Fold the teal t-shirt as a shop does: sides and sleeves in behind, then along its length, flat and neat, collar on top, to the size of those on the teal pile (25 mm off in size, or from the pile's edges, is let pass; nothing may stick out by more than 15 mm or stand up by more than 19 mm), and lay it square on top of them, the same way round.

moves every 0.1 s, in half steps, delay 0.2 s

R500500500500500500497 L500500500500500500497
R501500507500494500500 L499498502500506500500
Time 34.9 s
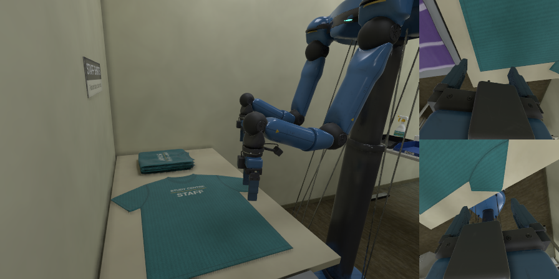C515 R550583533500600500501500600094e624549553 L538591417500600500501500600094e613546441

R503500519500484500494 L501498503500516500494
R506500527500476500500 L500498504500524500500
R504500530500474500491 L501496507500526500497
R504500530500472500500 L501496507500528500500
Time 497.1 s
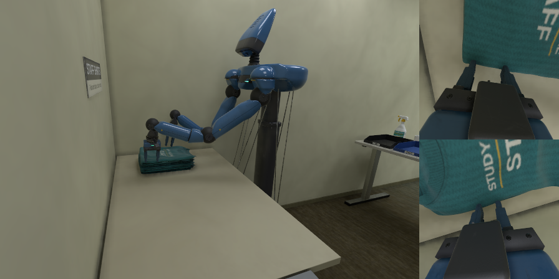C515 R430619633478597492408477467030e509603655 L418620557489599513594506534058e502577555

R496456489494500519500 L502454510483498514500
R499472493495500511500 L500472509490498509500
R499492497498500504500 L499490502497500503500
R498500499 L500500500
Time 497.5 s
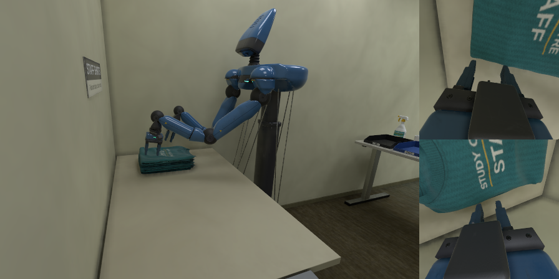C515 R429610632465593488412463469030e510604655 L418610559480598501592519534058e505580559

hold
R500498500500500500505
R494494493499500502500 L506494507497500503500
R486488487 L511488516495500507503
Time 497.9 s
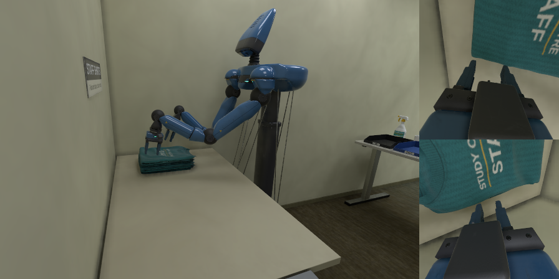C515 R429610631465593488413463469030e510604655 L418610558480598501592519533058e505580559

R478482482499500502500 L512484523494500508500
R475480476498500504505 L510478522493498510496
R473478473498500506500 L512476527493498512500
R469476471498500506504 L516476529493498512491
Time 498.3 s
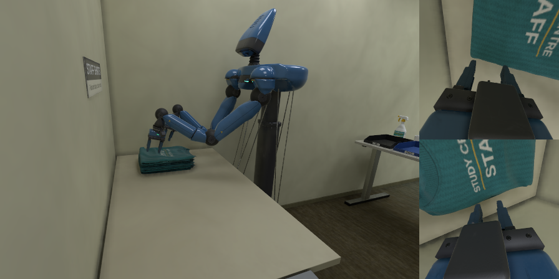C515 R425607628464592487413461469040e507603654 L420607562474597497591525533058e507583562

R469474471498500504500 L517476531491498511500
R469474471498500504504 L514474532491500511500
R471476472499500506500 L515476531493500512500
R474478475 L512478527493498512500
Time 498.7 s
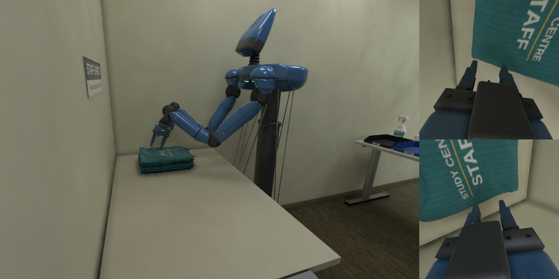C515 R418601622461591486414458470048e501599650 L423601569465593490588536532052e511587567

R478480480498500504500 L513482521494498508500
R486486483 L511486516495500507503
R491492490 L505492509
R497496497499500502505
